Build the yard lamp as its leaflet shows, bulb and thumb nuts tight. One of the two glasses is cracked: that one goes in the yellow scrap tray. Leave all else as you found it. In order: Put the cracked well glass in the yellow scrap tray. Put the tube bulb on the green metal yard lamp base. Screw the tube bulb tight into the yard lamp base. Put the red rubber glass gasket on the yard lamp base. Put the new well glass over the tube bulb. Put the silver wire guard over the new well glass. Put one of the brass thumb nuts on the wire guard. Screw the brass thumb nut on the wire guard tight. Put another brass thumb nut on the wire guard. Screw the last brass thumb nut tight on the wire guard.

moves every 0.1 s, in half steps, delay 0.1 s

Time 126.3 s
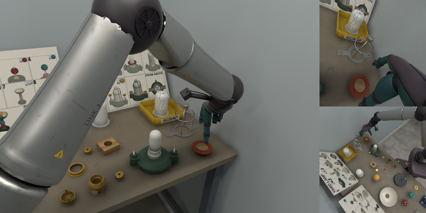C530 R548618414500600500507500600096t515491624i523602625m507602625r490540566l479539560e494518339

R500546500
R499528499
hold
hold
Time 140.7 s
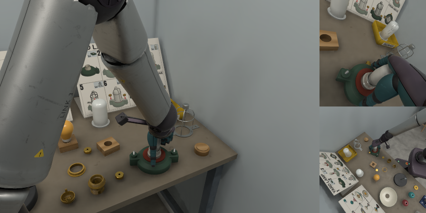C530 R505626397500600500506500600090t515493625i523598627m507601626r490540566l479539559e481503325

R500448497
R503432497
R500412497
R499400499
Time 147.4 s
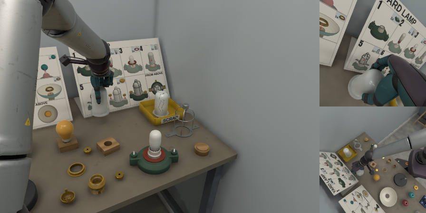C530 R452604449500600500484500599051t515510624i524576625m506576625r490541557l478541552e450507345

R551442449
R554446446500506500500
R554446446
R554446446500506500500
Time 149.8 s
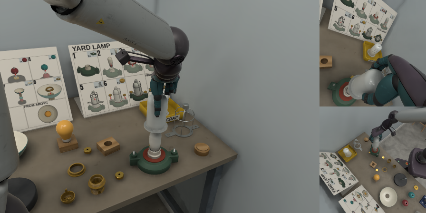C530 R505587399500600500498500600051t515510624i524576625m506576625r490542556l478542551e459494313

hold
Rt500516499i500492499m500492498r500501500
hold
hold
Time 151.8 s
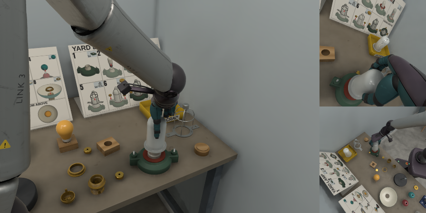C530 R506606399500600500498500600051t515509625i525576625m506576625r490543556l478542551e465497322

R500522497t502516499i498492499
R500514497
R500508497
hold
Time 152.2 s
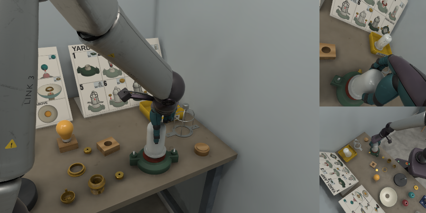C530 R506609399500600500498500600051t516509625i524576626m506576625r490543556l478542551e467498323

hold
R500498500
hold
hold
hold
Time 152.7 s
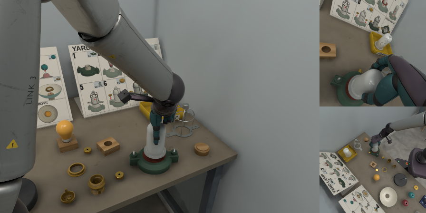C530 R506610399500600500498500600051t516509625i524576626m506576625r490543556l478542551e467498323

R500502497
R501504499
R501506499
R500506500
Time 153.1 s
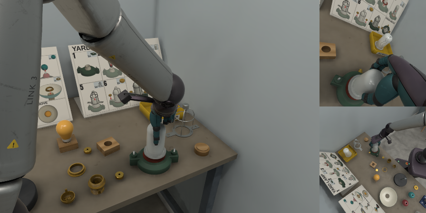C530 R506611399500600500498500600051t516509625i524576626m506576625r490543556l478542551e468498324

R499504499
R499504499t500516499
R500504497
R500506497
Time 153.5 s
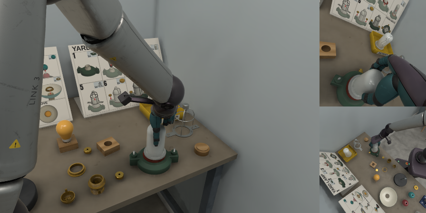C530 R506612400500600500498500600051t516509625i524576626m506576625r490543556l478542551e468499324

R500506497
R499506499
R500506500
R500506500
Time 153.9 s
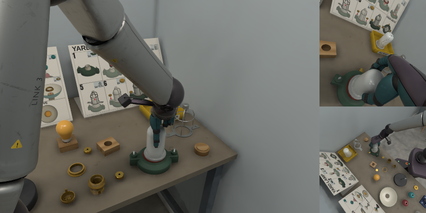C530 R506613400500600500498500600051t515509625i524576626m506575625r490543556l478542551e469499325

R500498497
hold
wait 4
Rt500512499i499495499m500494499
Rt500504500i500498500m500498500
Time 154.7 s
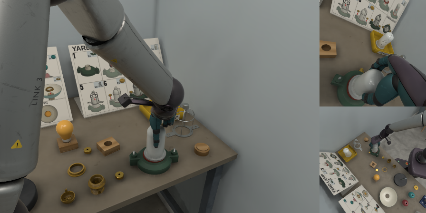C530 R506613399500600500498500600054t515508625i524577626m506577626r490543556l478542551e469499325

Rt500499500i500501500m500501500
Rt500497500i500503500m500503500
Rt500495500i500505500m500505500
Rt500484499i500521499m500522499r500498503l500498504
Rt500487500i500519500m500519500r500498506l500499503
Rt500494499i500513499r500499504l501498506
Rt500502500m500503500r500500502l500500503
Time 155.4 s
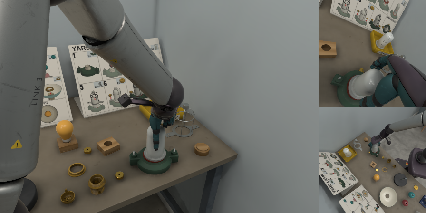C530 R506613399500600500498500600087t515493625i524596626m506596626r490541560l478540554e469499324

Rr500500502l500500503
Rl500500502
Rr500500502
Rr500500502
Rr500500502l501500501
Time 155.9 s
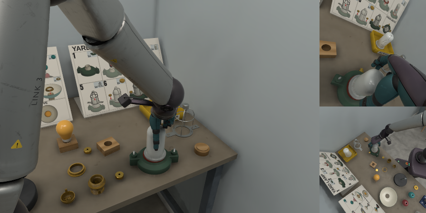C530 R506613399500600500498500600085t515497624i524597625m506597626r490541565l479540559e469499324

Rr500500502
hold
Rr500499501l500499501
R501494499r500499501
R501484499
R500466497
R499448499
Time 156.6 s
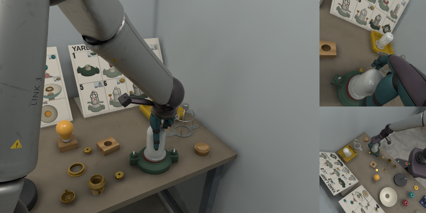C530 R506611399500600500498500600085t515497624i524597625m506597626r490540566l479539560e468498324

R499432499
R501420501
R507420507500498500500t500503501i500497501m500499500
R516430521500492500500t500508501i500494501m500497500r500500498l500501498
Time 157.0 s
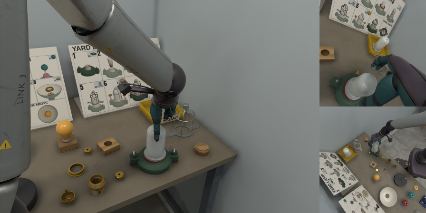C530 R506601400500600500498500600085t515497625i524597625m506597626r490540566l479539560e463496319

R524450538500486500500t500501500i500498501m500500499r499500500l500501500
R535472558500480500500t500503500i500498500m500498500r500500499l500500499
R542488571500476500500t500500499i500497499m500496500r500500501l500500501
R547498578500474500500i500498499m500495500
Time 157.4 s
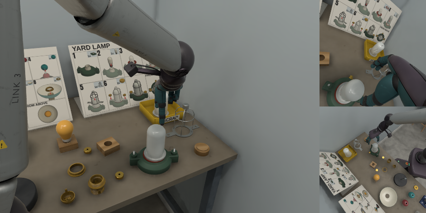C530 R510593407500600500490500599078t515501625i524593626m506595625r490540565l478539559e466498324

R549500581500474500500t500502500i500496500m500495500
R551500579500474500500t500504500i500497500m500495500
R551500579500474500500i500494500m500495500
R548500579501472499500m500495500
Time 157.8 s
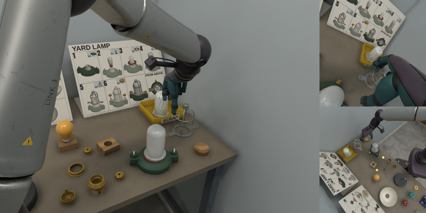C530 R518593420500600500475500597069t515504625i524588625m506589625r490540566l478539560e476506336

R548502579503472500500t500503500i500495500m500495500e556574574
R549502581503474500500t499504500m500496500
R549504581501474501500i500495500m500495500
R547508578500474500500t500504500m500496500
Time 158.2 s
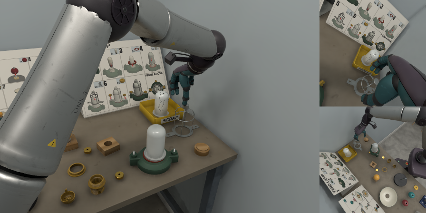C530 R526593434500600500460500592059t515508625i524583625m506583625r490540566l478539560e486519348

R539520562500478500500t500503500i500496500m500495500
R525536542t500504500i500497500
R513544521t500504500i500497500
R504542507t500504500
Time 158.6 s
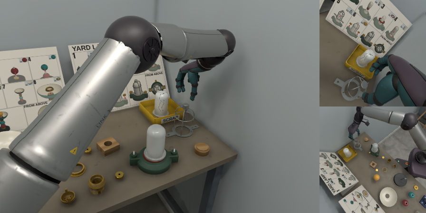C530 R532598444500600499450500586049t515513625i524578625m506578625r490540566l478539560e493533355

R501530501t500501500m500499500
R501518499t500505499i500497500m500497499r500500499l501500499
Rt500501500i500500501m500499500r500500501l501500500
Rt500506500i500498500m500498500r500500499l500500499
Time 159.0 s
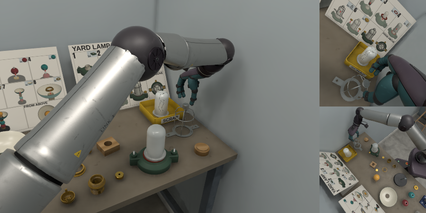C530 R533602445500600500450500587044t515516624i524575625m506576625r490540565l479539559e494534356

Rt500500501i500501500m500501500r500500501l500500501
Rt500499500
Rt500498500
R499500499
R499504499t500501500i500499500m500499501
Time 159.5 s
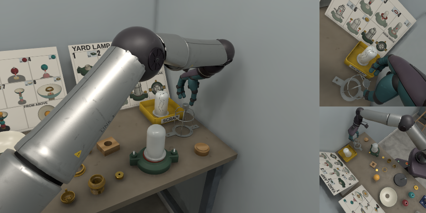C530 R533602445500600500450500587044t515517625i524576625m506576625r490540566l479539560e494534356

R500508497
R499512496t500502500m501500500
R499516496i500499500m500499500
R499518496
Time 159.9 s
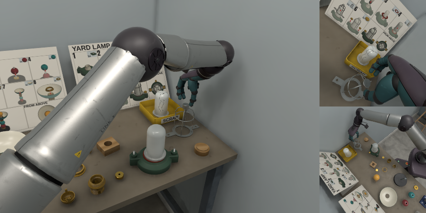C530 R533604444500600500450500587042t515518625i524575625m506576625r490540566l479539560e494535356

R500518497t500506499i500497499m500496499r500500499l500500499
R500516497t500501500i500499500m500499500
R500514497t500505499i500497500m500497499
R499510496t500499500i500500501m500500501
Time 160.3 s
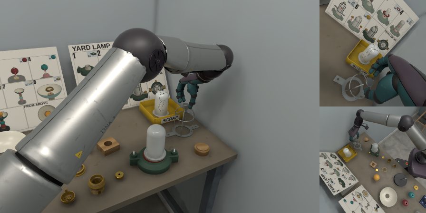C530 R533607444500600500450500587037t515521624i524573625m506573625r490540566l479539559e494535356

Rr500500501
Ri500501500m500501500
hold
hold
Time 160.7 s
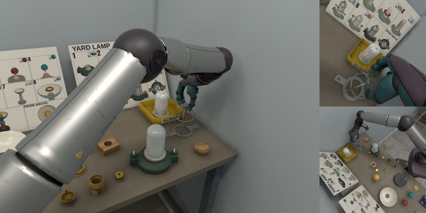C530 R532608444500600500450500587037t515521624i524573625m506573625r490540566l479539559e494535356

hold
Rt500505500i500495500m500495500
hold
Ri500495500
Rt500504500i500494500m500495500
Rt500503500i500495500
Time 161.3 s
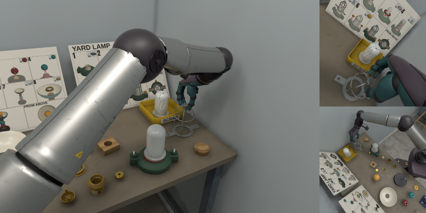C530 R532608444500600500450500587026t515526624i524567626m506568625r490540566l479539559e494535356

Rt500503500i500494500m500495500
Rt500504500i500494500m500495500
Rt500504500i500494500m500495500
Rt500499500i500498500m500495500
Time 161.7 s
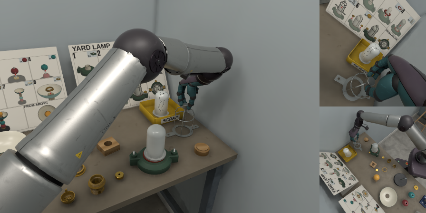C530 R532608444500600500450500587018t515528625i524561626m506562625r490540566l479539559e494535356

Rt500503499i499497499m500499499
Rt501509497i499495498m500498498r500500498l500500499
Rt501515496i499494498m500497498r500500497l500500497
Ri499494498m500496498l501500497
Ri499493498m500495498r500500497
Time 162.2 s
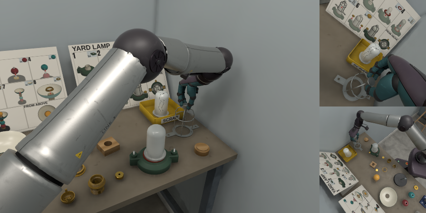C530 R532608444500600500450500587016t515529624i524560626m506561625r490540564l479539557e494535356

Rr500500497l501501498
Rl500500498
Rr500500497l500500498
Rt501514496m499494498r500500497l500500498
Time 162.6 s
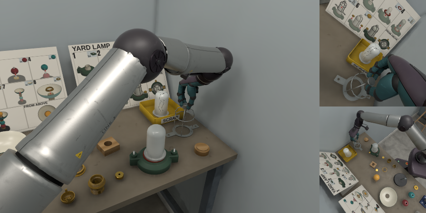C530 R532608444500600500450500587016t515529624i524560626m507561625r490540561l479540554e494535356

Ri498492497l500501498
R499494499t502514496r500501497l500501498
R500486497
R500472497
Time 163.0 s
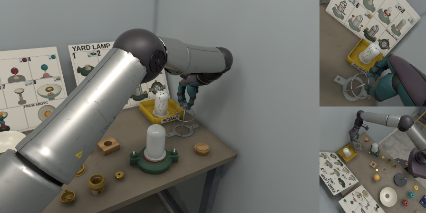C530 R532608444500600500450500587016t515529624i524560625m506561625r490540557l479541552e494535356

R499458496r499501499l500501499
R499446496
R497434494
R496426493r500502499
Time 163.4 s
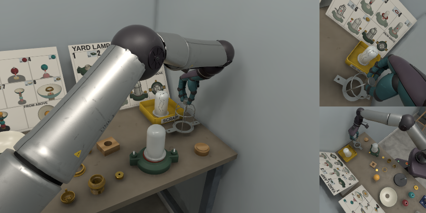C530 R532599444500600500450500587016t515529624i524560625m506561625r490541556l478542551e493533355

R493426487
R490426482500502500500
R487430476500506500500
R485432470500510500500
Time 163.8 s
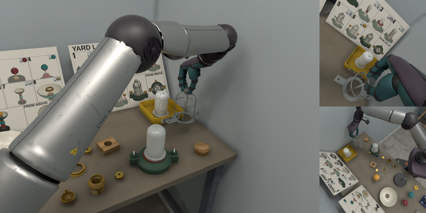C530 R531589442500600500451500587016t515529624i524560625m506561625r490543556l478542551e491527352

R480436466500512500500
R477436463500512500500
R476436462500512500500e462446467
R476438459500510500500
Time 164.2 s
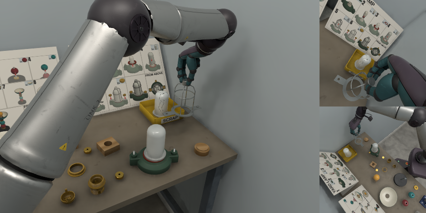C530 R528578436500600500457500590016t515529624i524560625m506561625r490543556l478542551e486518346

R476440459500510500500
R473446456500512500500
R472454452500512500500
R469466446500512500500
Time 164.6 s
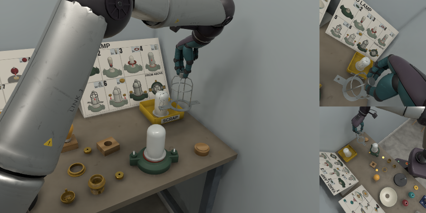C530 R523569428500600500464500593016t515529624i524560625m506561625r490543556l478542551e479509339

R466478441499512501500
R465488439500512500500
R462494436500512500500
R461496435500512500500
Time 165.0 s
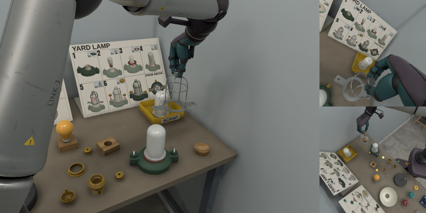C530 R517567419500600500470500595016t515530624i524560625m506561625r490543556l478542551e472502330

R461498432500512500500
R461498432500514500500
R462498433500514500500
R462498433499514501500
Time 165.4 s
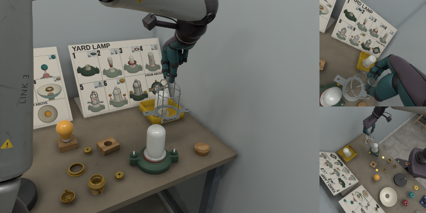C530 R512567409500600501477499597016t515530624i524560625m506561625r490543556l478542551e464496319

R462498433499512501500
R466504441500510500500
R473514456500508500500
R483522472
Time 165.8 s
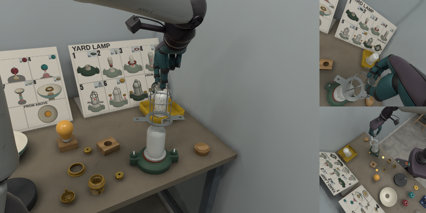C530 R506568400500600501483499599016t515530624i524560625m506561625r490543556l478542551e457493310

R492526486
R496522493
R499512496
hold
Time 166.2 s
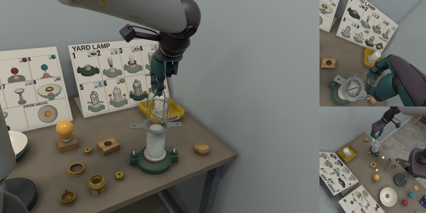C530 R505572398500600500484500599016t515530624i524560625m506561625r490543556l478542551e457493309

hold
hold
R501500499
R501504499
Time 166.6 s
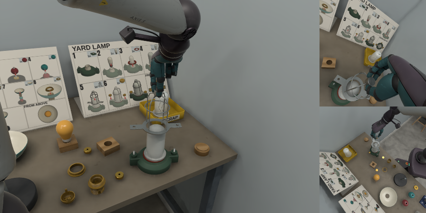C530 R505572398500600500484500599016t515530624i524560625m506561625r490543556l478542551e457493310

R501508499
R501512499
R501512499
R501512499
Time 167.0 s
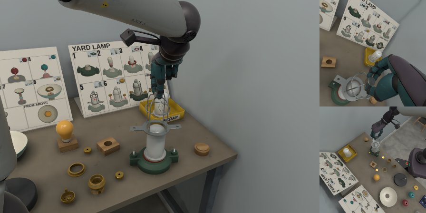C530 R505574399500600500484500599016t515530624i524560625m506561625r490543556l478542551e458493310

R500512497
R500512497
R500512497
R500512497
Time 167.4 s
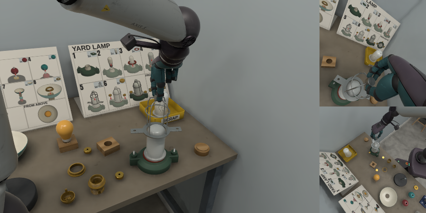C530 R505576399500600500484500599016t515530624i524560625m506561625r490543556l478542551e458493311

R500514497
R500514497
R500512497
R500512497
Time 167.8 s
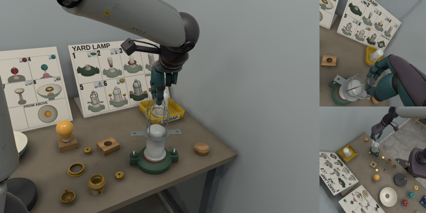C530 R505579399500600500484500599016t515530624i524560625m506561625r490543556l478542551e459493312

R500512497
R500512497
R499512499
R499512499
